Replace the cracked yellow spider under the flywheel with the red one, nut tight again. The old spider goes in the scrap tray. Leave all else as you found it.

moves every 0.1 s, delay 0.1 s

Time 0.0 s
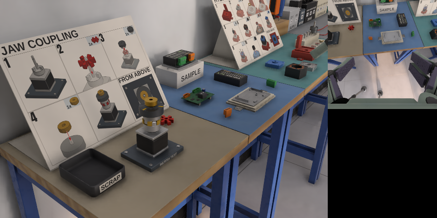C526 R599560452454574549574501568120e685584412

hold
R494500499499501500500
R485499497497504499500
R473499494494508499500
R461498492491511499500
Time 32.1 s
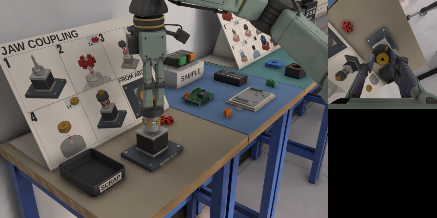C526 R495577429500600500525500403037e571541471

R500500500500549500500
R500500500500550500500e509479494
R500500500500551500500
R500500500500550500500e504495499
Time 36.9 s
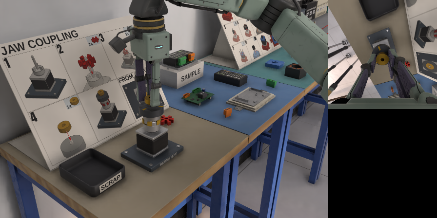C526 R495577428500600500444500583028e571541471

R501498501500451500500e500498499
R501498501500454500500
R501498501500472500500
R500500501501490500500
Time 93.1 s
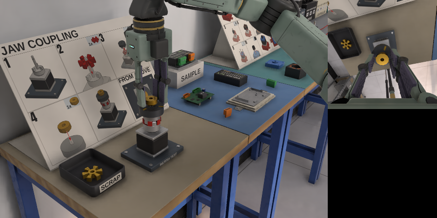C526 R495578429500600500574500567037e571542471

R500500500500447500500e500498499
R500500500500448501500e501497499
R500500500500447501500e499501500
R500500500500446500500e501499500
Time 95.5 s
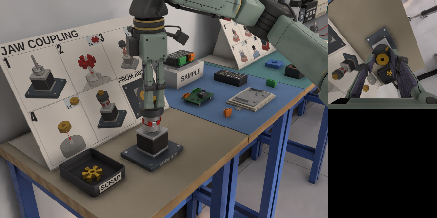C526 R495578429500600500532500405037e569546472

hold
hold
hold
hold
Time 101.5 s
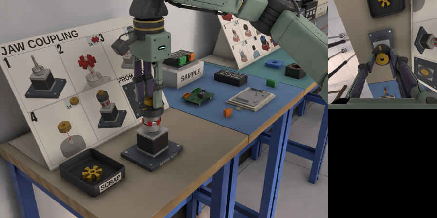C526 R495578428500600500430500571037e571542472

R500500500500448500500e501497499
R500500500500447500500e500501500
R500500500500447500500e502498500
R500500500500446500500e501501501
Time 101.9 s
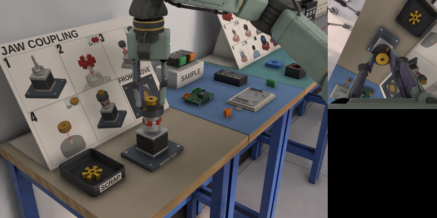C526 R495578428500600500400500499037e571541471

R500500500500447500500e501496499
R500500500500447500500
R500500500500447500500e499501500
R500500500500448500500e499501500
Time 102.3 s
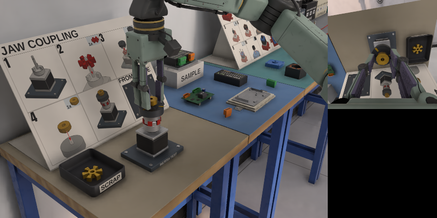C526 R495578428500600500431500428037e571542471

R500500500500446500500e502498500
R500500500500446500500e500500500
R500500500500446500500
R500500500500459500500
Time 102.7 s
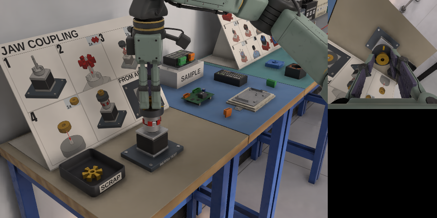C526 R495578429500600500505500400037e571541471

R500500500500481500500
R500500500500495500500
hold
R500500500500501500481
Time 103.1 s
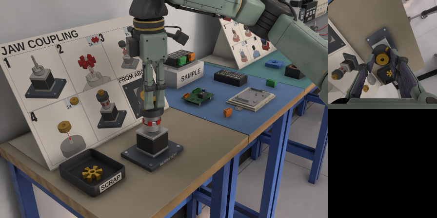C526 R495578429500600500533500405037e570545472

R500500500
R500500500500500500500
hold
hold
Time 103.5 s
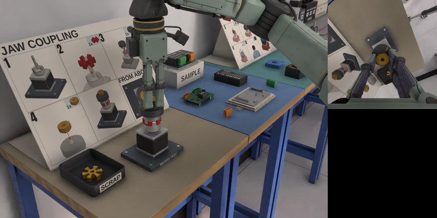C526 R495578429500600500532500405029e570545472

hold
hold
hold
R500500500500512500500
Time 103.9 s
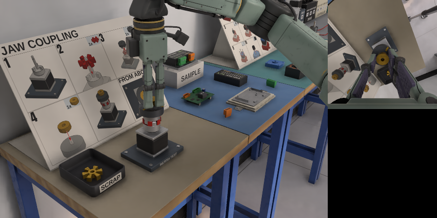C526 R495578429500600500532500405028e570545472

R500500500500534500500
R500500500500548500500e509481496
R500500500500552500500
R500500500500553500500
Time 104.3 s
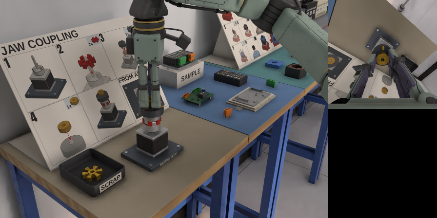C526 R495578429500600500480500402028e572540471

R500500500500554500500
R499500500500553500500e504489497
R499500500500553500500e502493498
R499500500500553500500e500499500
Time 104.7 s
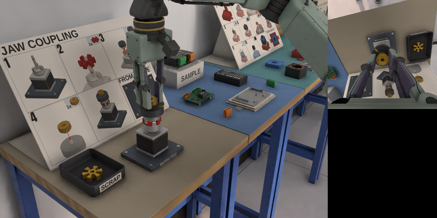C526 R495578428500600500415500447028e575533469

R500500501500554500500e500500500
R500500501500553500500e499503501
R500500501500553500500e500499499
R500500501500553500500e499501500
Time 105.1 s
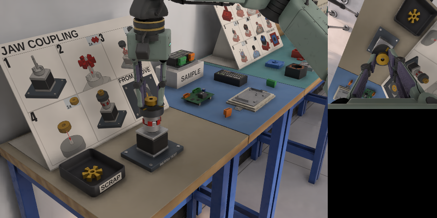C526 R495578428500600500403500525028e575533469

R500500501500553499500e500498499
R500500501500554499500e499499499
R500500501500554500500e499502500
R500500501500553500500e499502501
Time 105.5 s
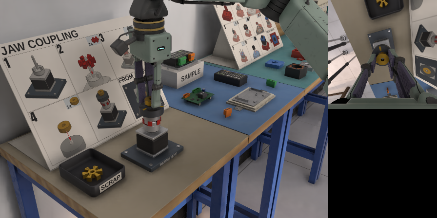C526 R495578428500600500452500588028e575533469

R500500501500552499500e500499500
R500500501500553499500e500498499
R501500501500554500500e499503501
R501500501500554500500e500500500
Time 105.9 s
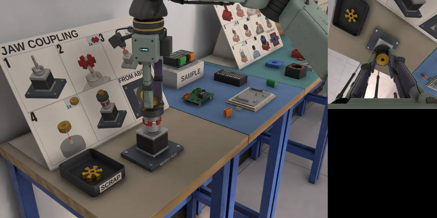C526 R495578428500600500530500596028e575532469

R501500500500553499500e499501500
R501500500500553500500e501498499
R501500500500554500500e500500500
R501500500500553499500e500499500
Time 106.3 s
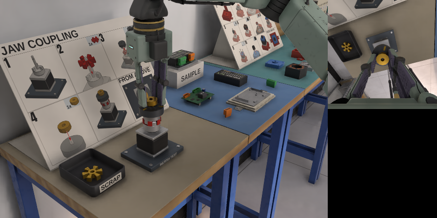C526 R495578428499600500590500544028e575533469

R501500500500552499500e499502501
R501500500500553500500e502497499
R501500500500554500500e503493497
R501500500500542500500e500500500
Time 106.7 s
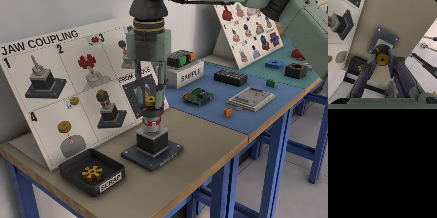C526 R495578429500600500594500466028e575532469

R500500500500520500500
hold
hold
R500500500500500500515
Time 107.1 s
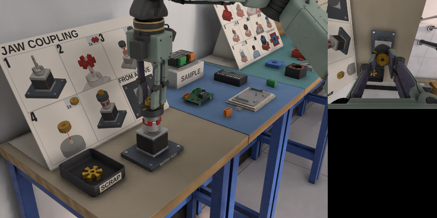C526 R495578429500600500581500441028e575532469

R500500500499500500509
hold
hold
R500500500501496500500
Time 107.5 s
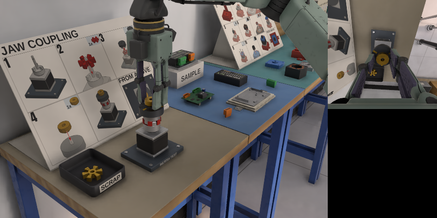C526 R495578429500600500581500441037e575532469

R500500500501477500500
R500500499500457500500
R500501500500449500500e491523507
R500500500500447500500
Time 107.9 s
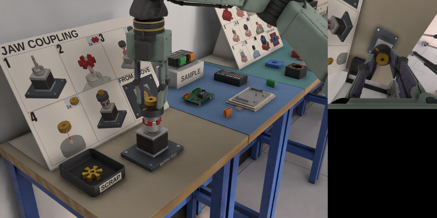C526 R495578429500600500598500481037e574535470

R500500500500447500500e494511502
R500500500500447500500e498503500
R500500500500447500500e500498499
R500500500500447500500e500499500
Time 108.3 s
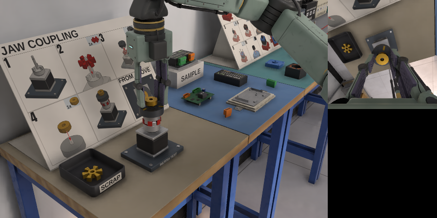C526 R495578428500600500582500558037e571541471

R500500500500447500500e499503501
R500500500500447500500e500500500
R500500500500447500500e500500500
R500500500500446500500e501498500
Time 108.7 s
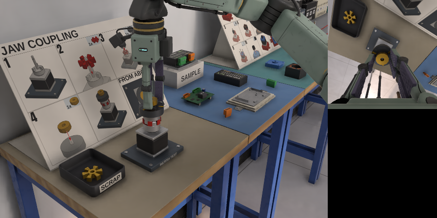C526 R495578429500600500514500599037e571541471

R500500500500447500500e500500500
R500500500500447500500e502498500
R500500500500447500500
R500500500500447500500e500500500
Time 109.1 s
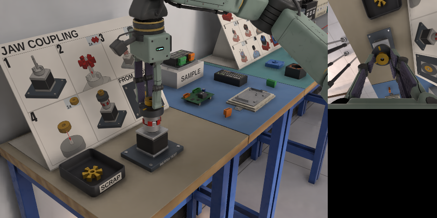C526 R495578429500600500439500579037e571541471

R500501500500446500500e500501500
R500500500500446500500e502498500
R500500500499447500500e500500500
R500500500500447500500e502496499
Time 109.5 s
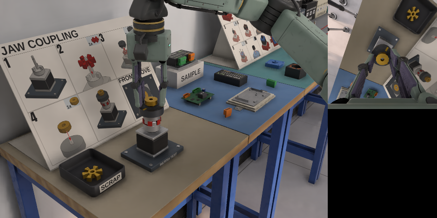C526 R495578428500600500400500509037e571542471

R500500500500448500500e499501500
R500499500500447500500e500501501
R500500500500447500500e501501501
R500500500500447500500e501499500
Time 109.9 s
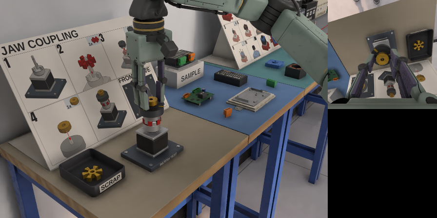C526 R495578428500600500424500435037e571542471

R500500500500446500500e500500500
R500500500500447500500
R500500500500447500500e499502500
R500500500500451500500e499499499
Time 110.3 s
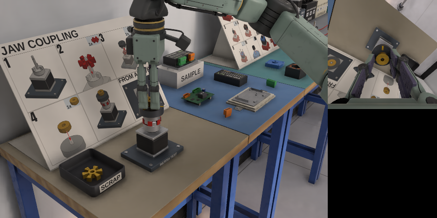C526 R495578428500600500495500400037e571543472

R500500500500469500500
hold
hold
R500500500500500500481
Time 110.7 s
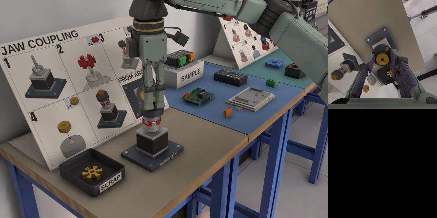C526 R495579429500600500532500405037e570544472

hold
R500500500
hold
hold
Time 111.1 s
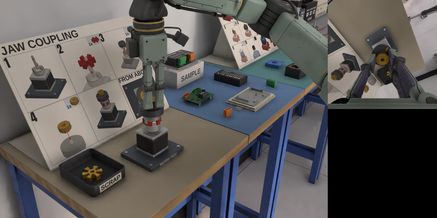C526 R495579429500600500532500405029e570544472

hold
hold
hold
R500499500500503500500
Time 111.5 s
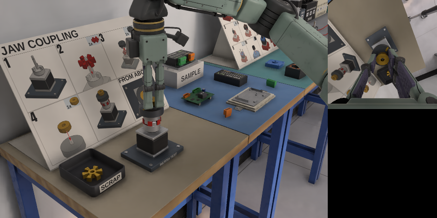C526 R495579429500600500532500405028e570544472

R500499500500521500500
R500500500500540500500
R500500500500549500500
R500500500500551500500e509478494
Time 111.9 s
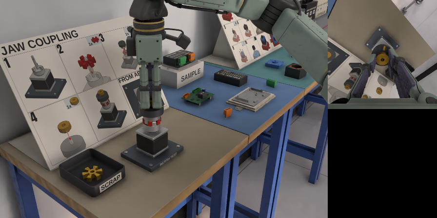C526 R495579429500600500493500400028e572541471

R500500500500551500500
R500500500500551500500e504488496
R500500500500550500500e501495498
R500500500500549500500e501500500
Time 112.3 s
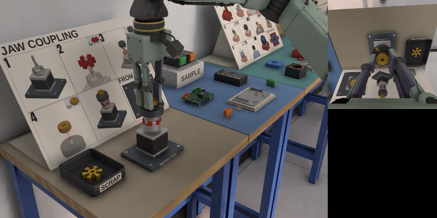C526 R495579428500600500425500434028e575533469

R500500500500550500500e500499499
R500500500500551499500e499501500
R500500500500550500500e499500500
R500499500500549500500e498504501
